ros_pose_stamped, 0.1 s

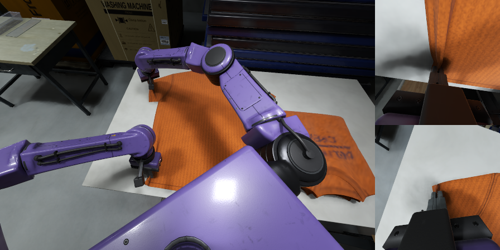R 727 -169 25, 39 -3 -92, -11 -99 -1, 3. L 273 32 19, -20 16 -97, -63 -77 0, 3. Base. Head -32 60. Camera 107 -34 583, 42 -26 -87, -52 -85 0
right_pose: {position: {x: 0.7266, y: -0.1687, z: 0.0250}, orientation: {x: 0.979, y: -0.054, z: 0.198, w: 0.006}}
right_gripper: {position: 0.0032}
left_pose: {position: {x: 0.2732, y: 0.0322, z: 0.0186}, orientation: {x: -0.934, y: 0.334, z: 0.122, w: 0.043}}
left_gripper: {position: 0.0033}
base: {forward: 0.0000, left: 0.0000, turn_left: 0.000}
head: {pan: -0.550, tilt: 1.049}

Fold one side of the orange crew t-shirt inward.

right_pose: {position: {x: 0.7193, y: -0.1764, z: 0.0606}, orientation: {x: 0.974, y: -0.065, z: 0.219, w: -0.005}}
right_gripper: {position: 0.0027}
left_pose: {position: {x: 0.2703, y: 0.0291, z: 0.0295}, orientation: {x: -0.934, y: 0.333, z: 0.121, w: 0.052}}
left_gripper: {position: 0.0002}
base: {forward: 0.0002, left: 0.0000, turn_left: 0.000}
